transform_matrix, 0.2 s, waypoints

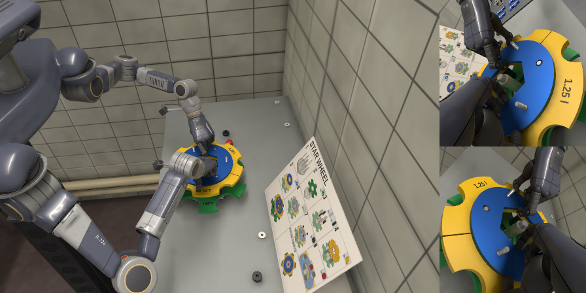R 428 52 132, 7 0 -100, 26 96 1, 27, tips 17 19 108, 17 77 108, 6 45 63, -10 43 56, -22 42 51. L 424 203 132, 7 2 -100, -31 95 0, 27, tips 14 -19 108, 16 -77 108, 6 -45 63, -10 -43 56, -22 -42 51. Base. Camera 519 -661 974, -2 72 -69, 100 -4 -7
right matrix: -0.963 0.262 0.070 0.428 0.262 0.965 -0.005 0.052 -0.068 0.014 -0.998 0.132; gripper: 0.027; thumb: 0.017 0.019 0.108; index: 0.017 0.077 0.108; middle: 0.006 0.045 0.063; ring: -0.010 0.043 0.056; little: -0.022 0.042 0.051
left matrix: -0.947 -0.314 0.066 0.424 -0.313 0.949 0.023 0.203 -0.069 0.001 -0.998 0.132; gripper: 0.027; thumb: 0.014 -0.019 0.108; index: 0.016 -0.077 0.108; middle: 0.006 -0.045 0.063; ring: -0.010 -0.043 0.056; little: -0.022 -0.042 0.051
base: 0.000 0.000 0.000

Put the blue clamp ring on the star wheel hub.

right matrix: -0.961 0.267 0.072 0.428 0.267 0.964 -0.007 0.053 -0.071 0.012 -0.997 0.132; gripper: 0.012; thumb: 0.019 0.031 0.103; index: 0.018 0.065 0.105
left matrix: -0.941 -0.331 0.065 0.424 -0.331 0.944 0.021 0.202 -0.069 -0.002 -0.998 0.132; gripper: 0.012; thumb: 0.018 -0.032 0.103; index: 0.018 -0.065 0.105; ring: -0.011 -0.042 0.056
